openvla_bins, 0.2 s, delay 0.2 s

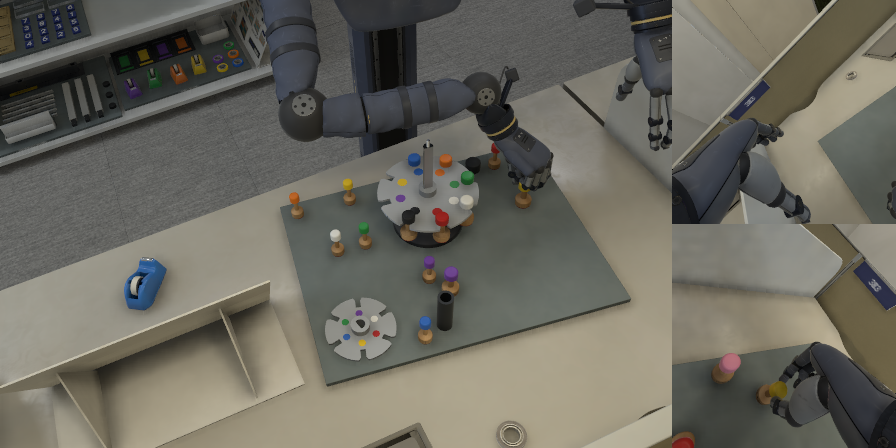R 369 -81 1275, 10 63 77, 83 37 -41, 10, tips 15 28 124, 15 62 125, 6 44 71, -9 40 63, -21 39 57. L 479 -168 1036, 10 63 77, -21 -74 63, 96, tips 15 12 123, 21 -106 124, 4 -106 125, -13 -107 122, -28 -104 102. Camera 1045, -10 -63 -77

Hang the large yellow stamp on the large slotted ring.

112 110 129 127 118 116 0 128 128 128 128 128 128 128 128 127 128 128 127 128 128 127 128 128 128 128 128 128 255 128 128 128 128 128 128 128 128 128 128 128 128 128 128 128
